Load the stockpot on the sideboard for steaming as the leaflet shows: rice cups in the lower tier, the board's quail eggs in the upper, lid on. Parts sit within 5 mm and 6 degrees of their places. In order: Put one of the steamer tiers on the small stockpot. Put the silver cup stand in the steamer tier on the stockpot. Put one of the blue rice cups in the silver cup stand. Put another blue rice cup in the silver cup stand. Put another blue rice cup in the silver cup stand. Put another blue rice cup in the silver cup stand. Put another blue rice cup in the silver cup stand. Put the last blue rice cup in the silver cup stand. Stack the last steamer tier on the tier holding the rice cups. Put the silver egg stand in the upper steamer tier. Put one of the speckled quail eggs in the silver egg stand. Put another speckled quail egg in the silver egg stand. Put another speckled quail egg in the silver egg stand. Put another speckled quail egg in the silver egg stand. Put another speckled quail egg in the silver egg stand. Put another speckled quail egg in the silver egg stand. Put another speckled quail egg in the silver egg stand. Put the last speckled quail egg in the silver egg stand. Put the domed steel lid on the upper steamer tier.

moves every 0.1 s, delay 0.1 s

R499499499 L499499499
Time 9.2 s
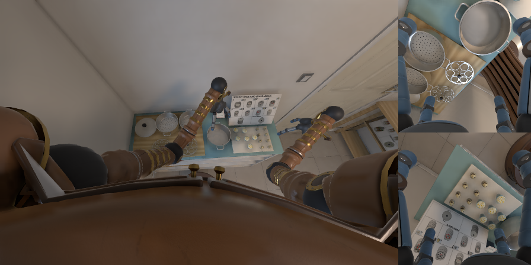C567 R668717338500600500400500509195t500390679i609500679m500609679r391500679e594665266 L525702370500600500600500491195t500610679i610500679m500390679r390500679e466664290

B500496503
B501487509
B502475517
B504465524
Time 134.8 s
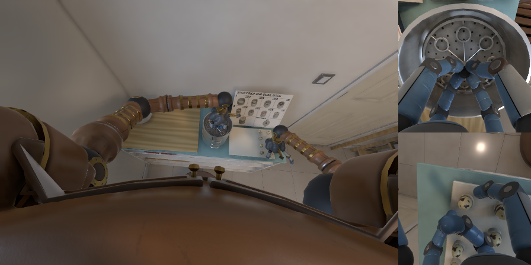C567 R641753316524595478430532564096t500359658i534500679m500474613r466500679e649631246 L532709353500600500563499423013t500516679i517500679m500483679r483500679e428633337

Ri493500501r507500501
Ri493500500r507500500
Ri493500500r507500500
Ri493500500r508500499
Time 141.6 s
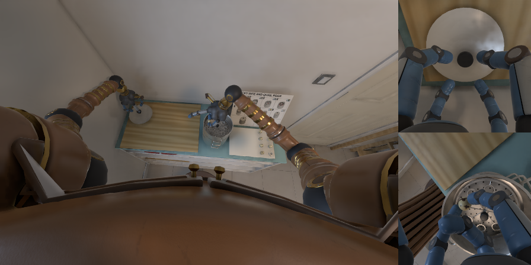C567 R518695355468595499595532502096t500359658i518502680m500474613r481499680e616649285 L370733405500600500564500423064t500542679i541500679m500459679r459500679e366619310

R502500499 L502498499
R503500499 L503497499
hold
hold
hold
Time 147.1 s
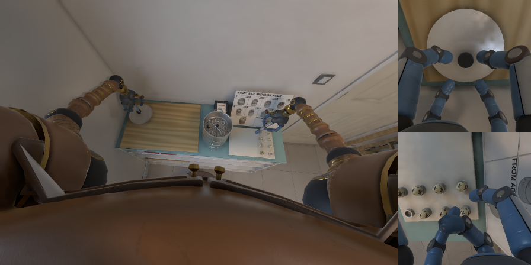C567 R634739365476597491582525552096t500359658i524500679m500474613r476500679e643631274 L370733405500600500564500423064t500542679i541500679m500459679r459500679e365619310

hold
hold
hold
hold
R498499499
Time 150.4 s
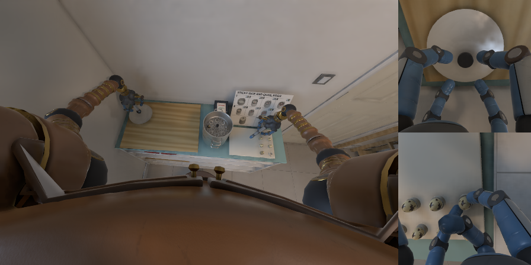C567 R629752362477597491581524553096t500359658i519500680m500474613r482500680e638636275 L370732405500600500564500423064t500542679i541500679m500459679r459500679e365619310

R500494499
R500491499
R501483499
R501474499
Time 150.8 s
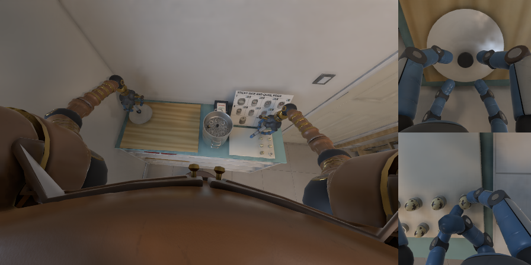C567 R628749362477597491581524553096t500359658i519499680m500474613r483501680e640635273 L370732405500600500564500423064t500542679i541500679m500459679r459500679e365619310

R500462499e514487494
R498453498e517483493
R494449498500499500500e517483493
R490449497e515484495
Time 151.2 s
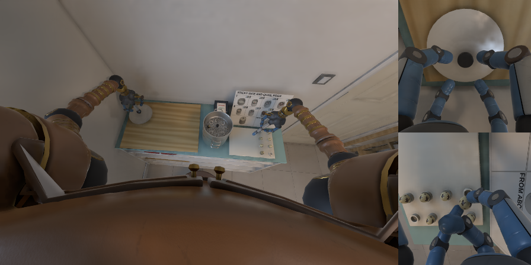C567 R628734362477597492581524553096t500359658i519499680m500474613r483501680e645631269 L370732405500600500564500423064t500542679i541500679m500459679r459500679e365619310

R485450496499499501500
R480452496499498501500
R473456495499498501500
R467460494499498501500e505490505
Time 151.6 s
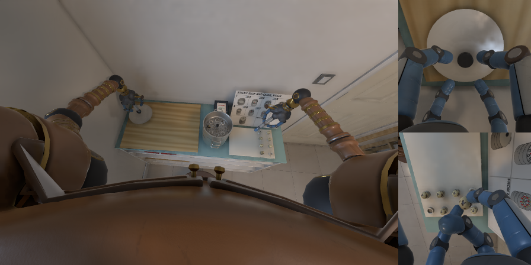C567 R622713361478597491580523555096t500359658i519499680m500474613r483501680e651625264 L370732405500600500564500423064t500542679i541500679m500459679r459500679e365619310

R461466493499497501500e503492508
R456472492499496501500e500497510
R452479491499496501500e496501512
R451484491499496501500e493503515
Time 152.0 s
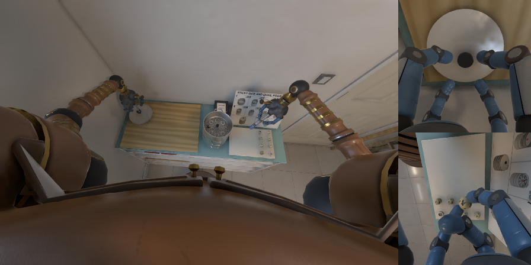C567 R603696358478597490578523559096t500359658i519499680m500474613r483501680e652622266 L370732406500600500564500423064t500542679i541500679m500459679r459500679e365618310

R450489491500496501500e491506516
R448493491500497501500e489508518
R449496490499497501500
R449498490499496500500
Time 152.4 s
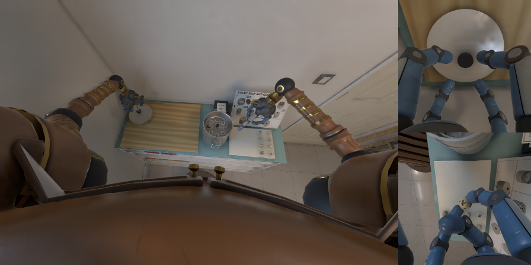C567 R581692354478597489575524562096t500359658i519499680m500474613r483501680e648625272 L370732405500600500564500423064t500542679i541500679m500459679r459500679e365619310

R449500491500496500500
R449500490500496501500e482510523
R450500490500496501500e481508524
R449500490500496501500e478509525
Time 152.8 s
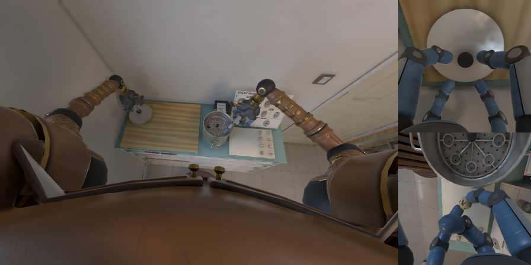C567 R559692350480597487571524567096t500359658i519499680m500474613r483501680e641630282 L370732405500600500564500423064t500542679i541500679m500459679r459500679e365618310

R449500491500497501500e476510525
R450501491501497501500e474510525
R450502490501496501500e473509525
R453503491500496501500
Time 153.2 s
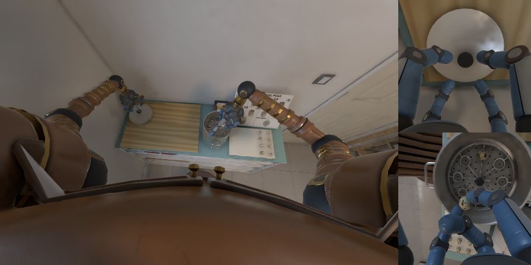C567 R539693347480597486568524570096t500359658i519499680m500474613r483501680e633633290 L370733405500600500564500423064t500542679i541500679m500459679r459500679e365619310

R464504493
R477505494501499501500
R491504496501499501500
R499501498
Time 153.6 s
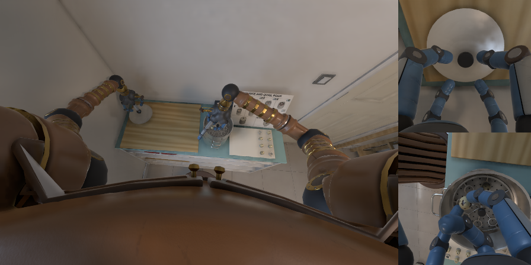C567 R522695344480597485564524572096t500359658i519499680m500474613r483501680e623637297 L370733405500600500564500423064t500542679i541500679m500459679r459500679e366618309

hold
R501499499
hold
hold
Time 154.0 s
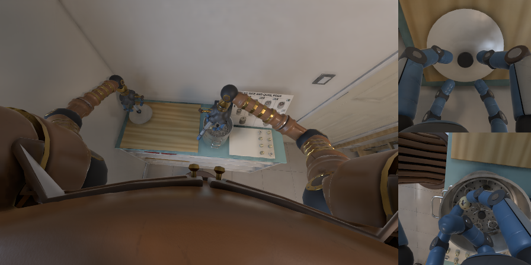C567 R522695344480597485564525573096t500359658i519499680m500474613r483501680e623637297 L370732405500600500564500423064t500542679i541500679m500459679r459500679e365619310

hold
R502500498
hold
R502499498
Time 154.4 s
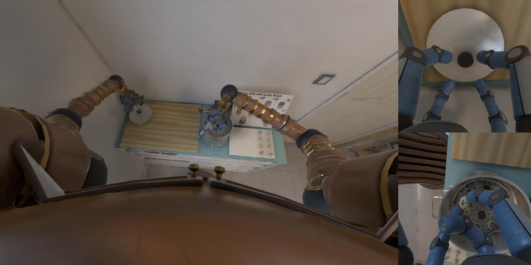C567 R522695344480597485564525573096t500359658i519499680m500474613r483501680e623637296 L370732405500600500564500423064t500542679i541500679m500459679r459500679e366619310

hold
hold
R501508499
R502517499500499501500
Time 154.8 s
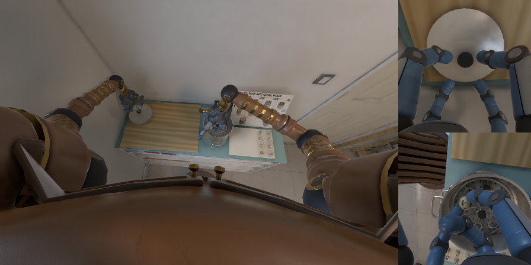C567 R522695344480597485564525573096t500359658i519499680m500474613r483501680e623637296 L370732405500600500564500423064t500542679i541500679m500459679r459500679e366619310

R502526498500499502500e499506493
R502531498e498507492
R502528499e496507494
R501521499e496505496
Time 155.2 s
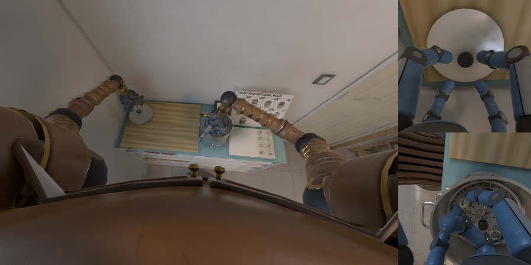C567 R522709344478596484563526573096t500359658i519499680m500474613r483501680e622641293 L370732405500600500564500423064t500542679i541500679m500459679r459500679e365619310

R501514499
R501509498
R501504498
hold
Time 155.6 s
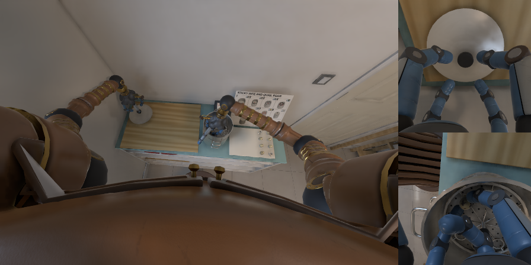C567 R522714344478596485563526573096t500359658i519499680m500474613r483501680e621642291 L370733405500600500564500423064t500542679i541500679m500459679r459500679e366619310

R501499499
hold
Ri503500500r494500500
Ri506500500r493500500
Ri507500500r493500500
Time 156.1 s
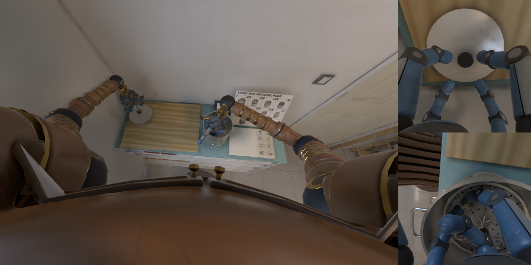C567 R522714344478596485563526573096t500359658i520499680m500474613r482501680e621642291 L370733405500600500564500423064t500542679i541500679m500459679r459500679e366619310

Rr494500501
Ri501500500r498499500
Ri499501499
hold
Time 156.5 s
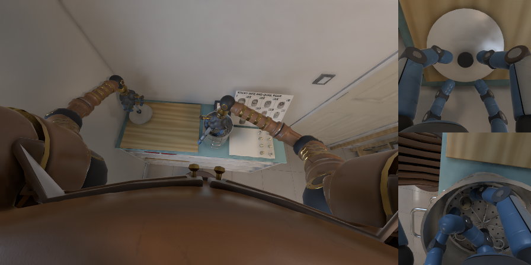C567 R522714344478596485563526573096t500359658i524500679m500474613r475500679e621642291 L370733405500600500564500423064t500542679i541500679m500459679r459500679e366619310

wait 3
R502488499
R505475500500499500500
R515465502500496500500
R527462503500494500500e520479508
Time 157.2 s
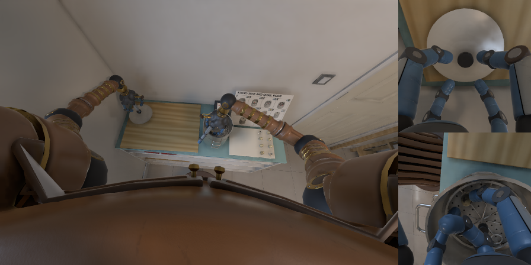C567 R524706344479596485562526574096t500359658i524500679m500474613r475500679e624639292 L370733405500600500564500423064t500542679i541500679m500459679r459500679e366619310

R539469505500492500500e525476504
R547480508500490500500e526476499
R552490509499488500500
R553496509499488500500
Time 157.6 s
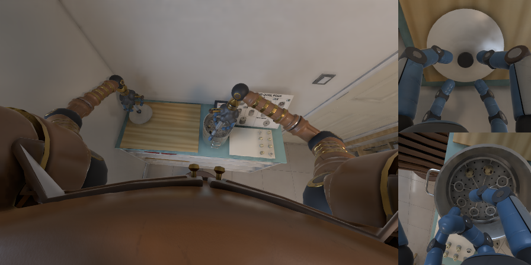C567 R538695347480597483553525581096t500359658i524500679m500474613r475500679e633631292 L370732405500600500564500423064t500542679i541500679m500459679r459500679e366619310

R553499509499488499500
R553500509500488499500e520479495
R553500508500489499500e519479495
R554499508500489499500e517480495
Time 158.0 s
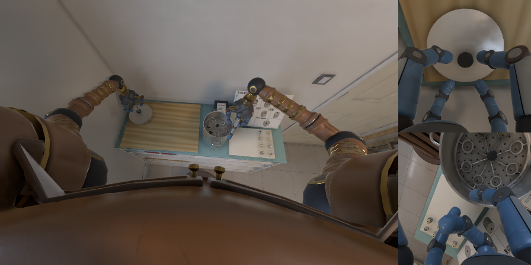C567 R564694352485597479535525590096t500359658i524500679m500474613r475500679e645620287 L370733405500600500564500423064t500542679i541500679m500459679r459500679e365619310

R553499509500488499500e514482496
R553499509500488499500e513482497
R553500508500489499500e512482498
R553500508500489499500e510483499
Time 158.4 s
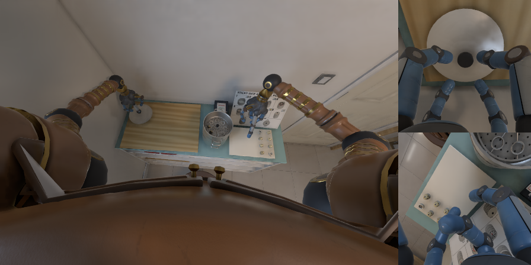C567 R584694355488597477521525595096t500359658i524500679m500474613r475500679e650614285 L370732405500600500564500423064t500542679i541500679m500459679r459500679e365619310

R552501509500488499500e508484500
R552503509500488499500e507485501
R552507508501488499500e505488502
R550511508501489499500e503491502
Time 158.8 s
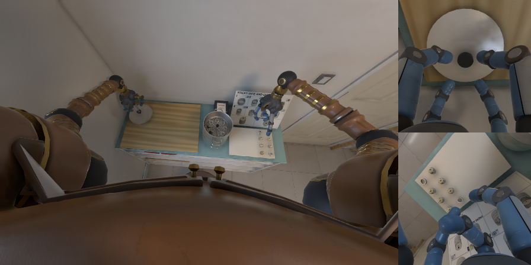C567 R610696360494597475501525597096t500359658i524500679m500474613r475500679e655606283 L370732405500600500564500423064t500542679i541500679m500459679r459500679e365619310

R549516508501489499500e500495505
R547522507501490499500e498499507
R542529506501491499500
R536536505501492499500
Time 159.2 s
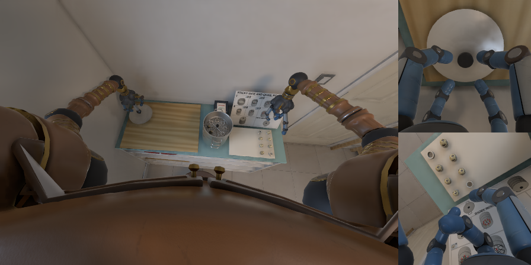C567 R631704364498597475486525596096t500359658i524500679m500474613r475500679e655605284 L370732405500600500564500423064t500542679i541500679m500459679r459500679e365619310

R528542504501493499500
R521547503501495499500e483517516
R513550502501497499500
R507549501501498498500
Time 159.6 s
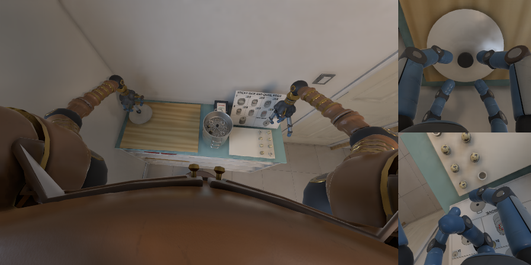C567 R642720366499597475477525594096t500359658i524500679m500474613r475500679e651611288 L370732405500600500564500423064t500542679i541500679m500459679r459500679e365619310

R502540499
R499528498
R498514498
R498504499
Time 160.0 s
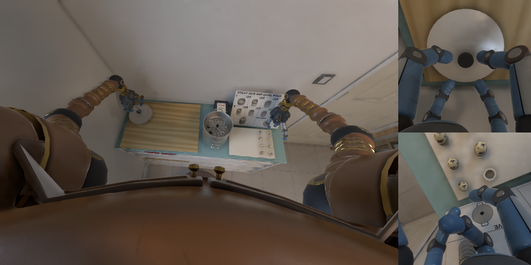C567 R645739366501597475475525594096t500359658i524500679m500474613r475500679e642620292 L370732405500600500564500423064t500542679i541500679m500459679r459500679e365619309

hold
hold
hold
hold
hold
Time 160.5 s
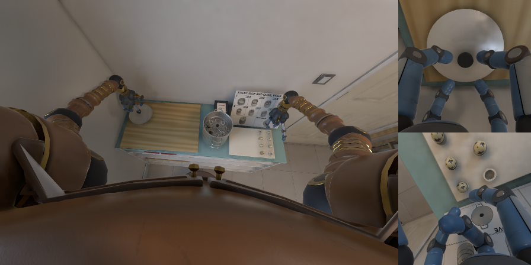C567 R645739367501597475476524594096t500359658i524500679m500474613r475500679e642620292 L370732405500600500564500423064t500542679i541500679m500459679r459500679e365619309

R499499499
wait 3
R501508495500501500500
R502518491500502500500e492507504
R502524488500502500500
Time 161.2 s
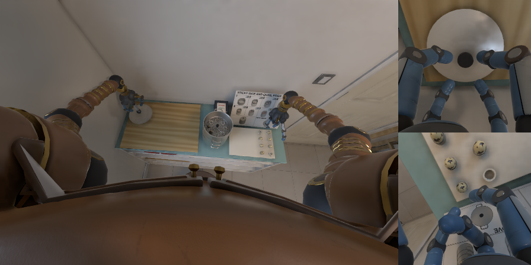C567 R645740366501597475476524594096t500359658i524500679m500474613r475500679e642620292 L370732405500600500564500423064t500542679i541500679m500459679r459500679e365619310

R502525487
R502521489501501500500
R502513492
R501506495
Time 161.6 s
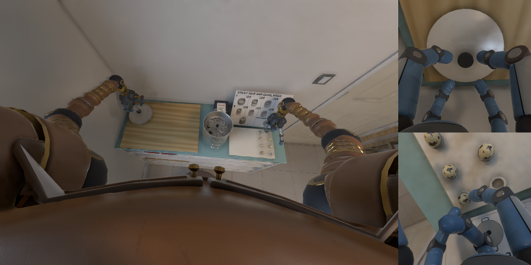C567 R646751361500597475479524595096t500359658i524500679m500474613r475500679e638626291 L370732405500600500564500423064t500542679i541500679m500459679r459500679e365618309

R500501498
hold
hold
Ri493500500r507500500
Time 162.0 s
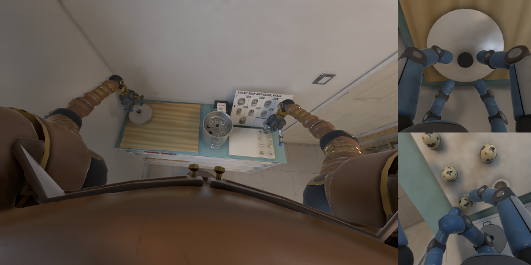C567 R646752361500597476479524595096t500359658i524500679m500474613r475500679e638626291 L370732405500600500564500423064t500542679i541500679m500459679r459500679e365618310

hold
hold
Rr504500499
Ri495500498r506500497
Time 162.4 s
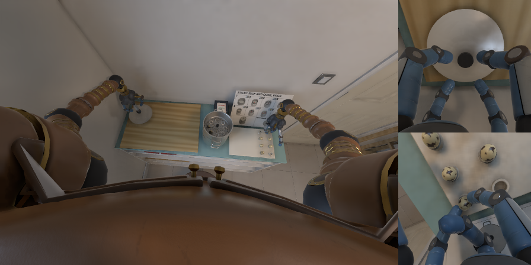C567 R646752361500597476479524595096t500359658i520500680m500474613r480500680e638626290 L370732405500600500564500423064t500542679i541500679m500459679r459500679e365618310

Ri493500497r509499496
Ri491500496r511499495
Ri490500495r512499494
Ri489500494r513499493
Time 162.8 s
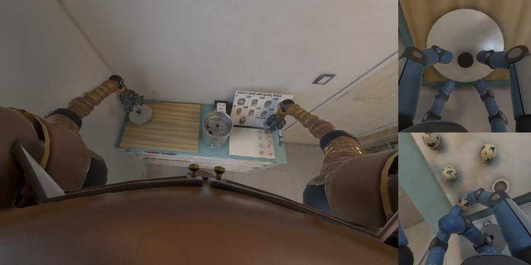C567 R646752361500597476479524595096t500359658i519500680m500474613r481500680e638626290 L370732405500600500564500423064t500542679i541500679m500459679r459500679e365618310

Ri488500493r514499492
hold
hold
R500498499
R500497499
